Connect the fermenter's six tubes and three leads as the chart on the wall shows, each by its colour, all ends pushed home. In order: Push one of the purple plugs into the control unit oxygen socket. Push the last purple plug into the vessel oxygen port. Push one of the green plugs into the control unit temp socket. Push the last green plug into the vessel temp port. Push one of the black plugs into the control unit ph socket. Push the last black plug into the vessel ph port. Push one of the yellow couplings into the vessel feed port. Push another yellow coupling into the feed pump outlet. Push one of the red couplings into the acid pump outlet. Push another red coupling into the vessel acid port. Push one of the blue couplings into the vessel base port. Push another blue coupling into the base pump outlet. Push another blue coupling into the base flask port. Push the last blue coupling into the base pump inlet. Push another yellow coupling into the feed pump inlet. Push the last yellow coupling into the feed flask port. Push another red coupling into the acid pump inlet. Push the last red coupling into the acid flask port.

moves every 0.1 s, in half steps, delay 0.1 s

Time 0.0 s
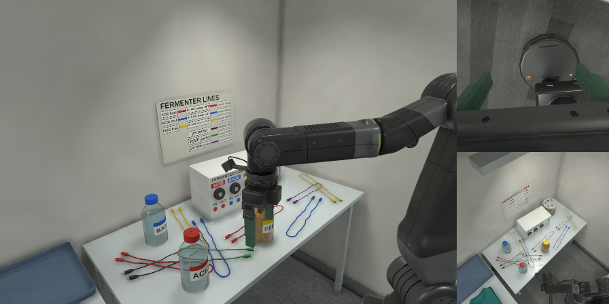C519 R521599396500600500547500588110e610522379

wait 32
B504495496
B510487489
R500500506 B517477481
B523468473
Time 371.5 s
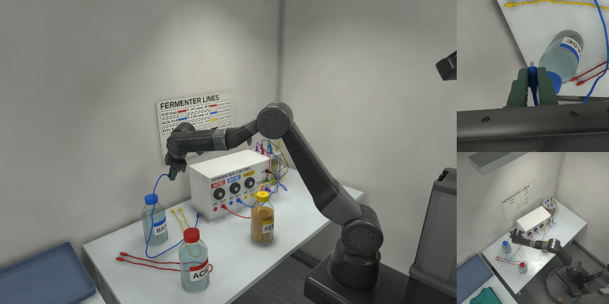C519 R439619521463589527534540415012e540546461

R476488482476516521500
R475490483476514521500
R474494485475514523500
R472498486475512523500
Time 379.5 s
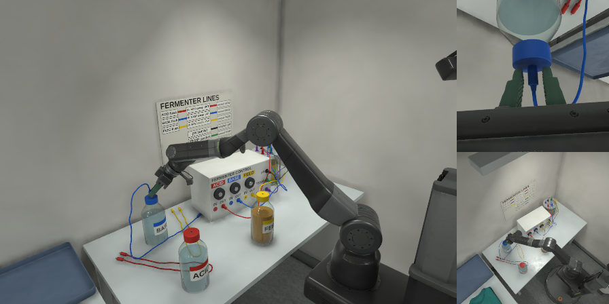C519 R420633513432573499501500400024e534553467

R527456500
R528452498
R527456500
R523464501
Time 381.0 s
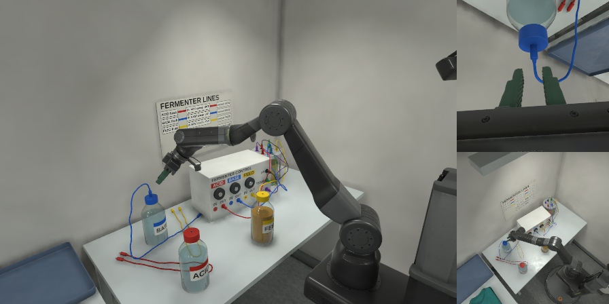C519 R430620514434576500503503400024e542545465

R528502519517486483500
R527504521522484482500
R528506519523482480500
R528504519521482479500
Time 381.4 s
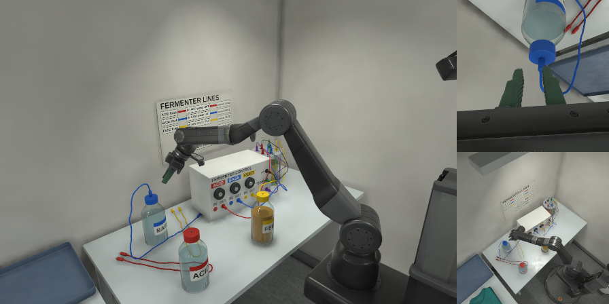C519 R435621518445583505516516403024e542546466

R528504522521482479500
R528506522521482479500
R526508522520482477500
R524508524520482477500
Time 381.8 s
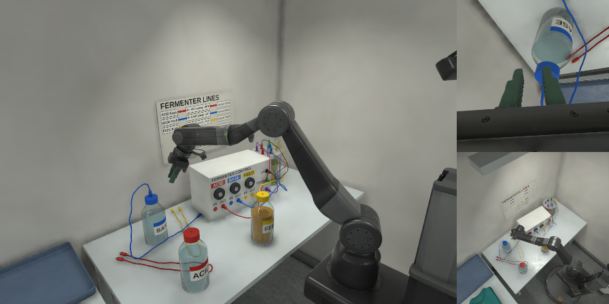C519 R441623523458590512533527410024e540547466

R524510527518484479500
R526510525518484479500
R524512527520482477500
R524514527518482476500
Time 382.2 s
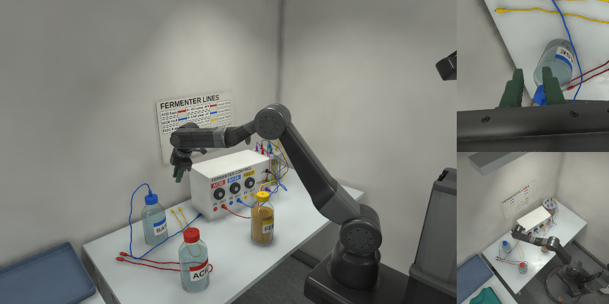C519 R446625529471594520550533420024e537549467

R523516528518482476500
R525516530517484475500
R523516531517484475500
R520518531517484475500
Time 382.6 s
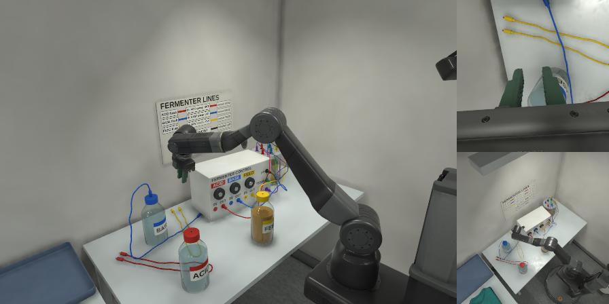C519 R450629535486594530566532432024e534553469

R522522530517484475500
R522524530517482475500
R523528531515484474500
R522530535515484474500
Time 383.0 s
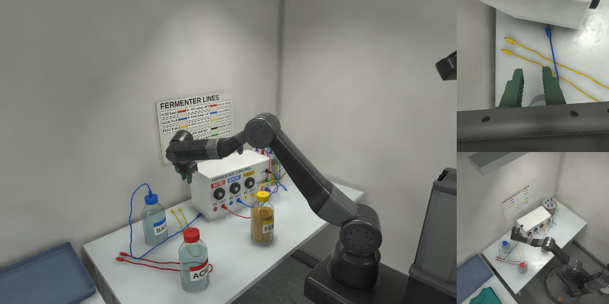C519 R454635542499591541580525446024e529558470

R521536537515484474500
R522540535515486474500
R521540534515486474500
R518540534515486474500
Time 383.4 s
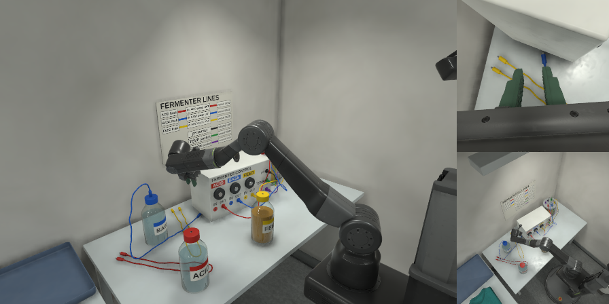C519 R459643550513585551590513458024e524566473

R515544532511488478500
R512548526509490481500
R510556516506494490500
R505566507504498495500
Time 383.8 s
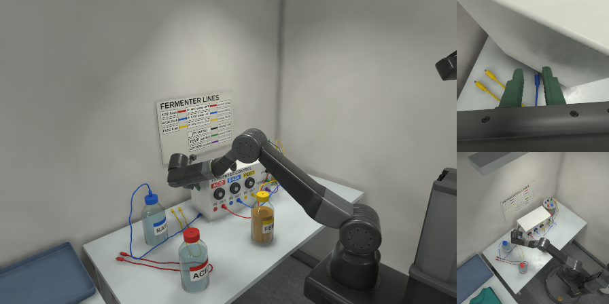C519 R461654557521578560594501466024e520574477

R504570501
R501572498
R503564500
R504552501
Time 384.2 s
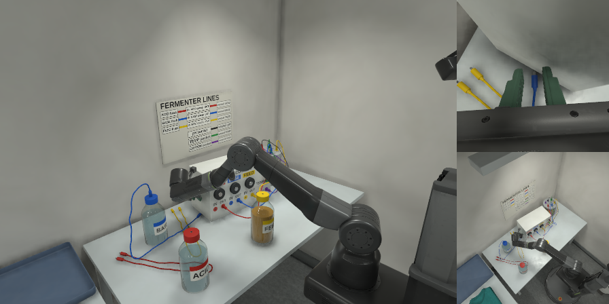C519 R461670557522577560594500466024e516582478

R503536500
R503522500
R501510498
hold
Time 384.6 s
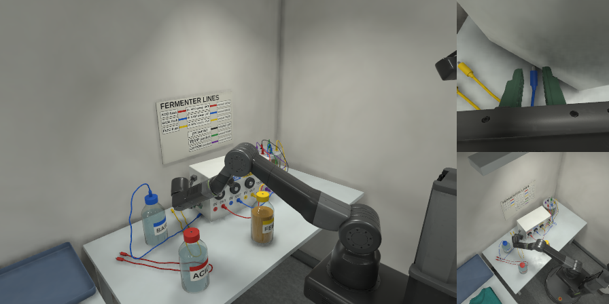C519 R462677557522577560594500466024e515585479

R503498500
hold
hold
hold
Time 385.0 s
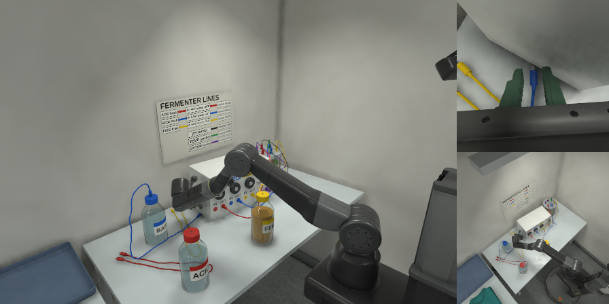C519 R462678557522577560594500466024e515585479

R501504498
R500512497
R500526497500502500500
R498536499500504500500
R500538500
